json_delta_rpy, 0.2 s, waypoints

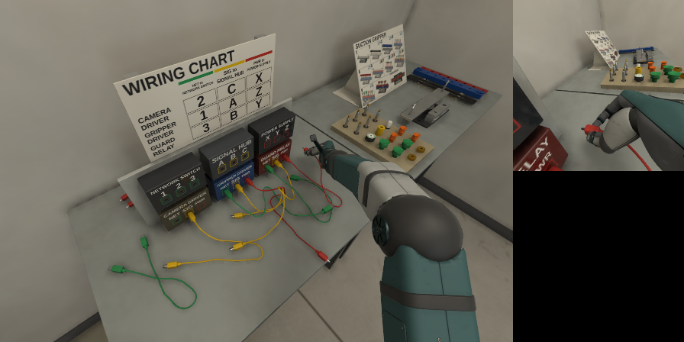R 536 629 76, -10 74 -66, 99 5 -9, 2, tips 15 35 123, 16 59 125, 7 45 62. Base. Head 53 49. Camera -12 235 698, 40 52 -75, 79 -61 0

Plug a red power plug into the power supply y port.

{"arm": {"position": {"x": -11.7, "y": -7.2, "z": 27.7}, "rotation": {"roll": -0.2, "pitch": 0.7, "yaw": -0.3}, "grip": 0.00, "thumb": {"thumb_x": 4.9, "thumb_y": 31.9, "thumb_z": -15.5}, "index": {"index_x": 6.6, "index_y": -31.5, "index_z": -17.5}, "middle": {"middle_x": 0.0, "middle_y": 0.0, "middle_z": 0.6}}}
